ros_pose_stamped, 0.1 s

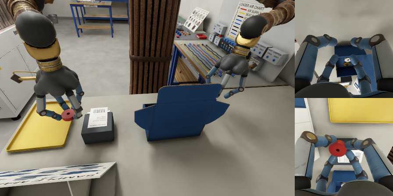R 670 -417 152, 2 -1 -100, -75 66 -2, 38, tips 0 -39 178, 17 1 176, 0 18 176, -42 1 178. L 581 236 156, 14 -17 -98, 65 76 -4, 55, tips 0 37 179, 37 0 179, 0 -37 179, -37 0 179. Base. Camera 1075 -183 549, -76 12 -64, 10 99 6
right_pose: {position: {x: 0.6698, y: -0.4172, z: 0.1523}, orientation: {x: -0.412, y: 0.911, z: -0.008, w: 0.008}}
right_gripper: {position: 0.0381}
right_thumb: {thumb_x: 0.0000, thumb_y: -0.0394, thumb_z: 0.1782}
right_index: {index_x: 0.0169, index_y: 0.0007, index_z: 0.1761}
right_middle: {middle_x: 0.0003, middle_y: 0.0183, middle_z: 0.1760}
right_ring: {ring_x: -0.0424, ring_y: 0.0008, ring_z: 0.1779}
left_pose: {position: {x: 0.5808, y: 0.2361, z: 0.1563}, orientation: {x: 0.345, y: 0.932, z: -0.056, w: 0.095}}
left_gripper: {position: 0.0547}
left_thumb: {thumb_x: 0.0000, thumb_y: 0.0375, thumb_z: 0.1790}
left_index: {index_x: 0.0369, index_y: -0.0001, index_z: 0.1790}
left_middle: {middle_x: -0.0002, middle_y: -0.0369, middle_z: 0.1790}
left_ring: {ring_x: -0.0370, ring_y: 0.0003, ring_z: 0.1788}
base: {forward: 0.0000, left: 0.0000, turn_left: 0.000}

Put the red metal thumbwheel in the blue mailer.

right_pose: {position: {x: 0.6662, y: -0.3654, z: 0.1616}, orientation: {x: -0.411, y: 0.911, z: -0.004, w: 0.010}}
right_gripper: {position: 0.0229}
right_thumb: {thumb_x: 0.0000, thumb_y: -0.0224, thumb_z: 0.1711}
right_index: {index_x: 0.0059, index_y: -0.0022, index_z: 0.1701}
right_middle: {middle_x: -0.0028, middle_y: 0.0057, middle_z: 0.1690}
right_ring: {ring_x: -0.0188, ring_y: -0.0042, ring_z: 0.1679}
left_pose: {position: {x: 0.5810, y: 0.2363, z: 0.1563}, orientation: {x: 0.345, y: 0.932, z: -0.056, w: 0.096}}
left_index: {index_x: 0.0370, index_y: -0.0002, index_z: 0.1789}
left_middle: {middle_x: -0.0002, middle_y: -0.0370, middle_z: 0.1790}
left_ring: {ring_x: -0.0371, ring_y: 0.0003, ring_z: 0.1788}
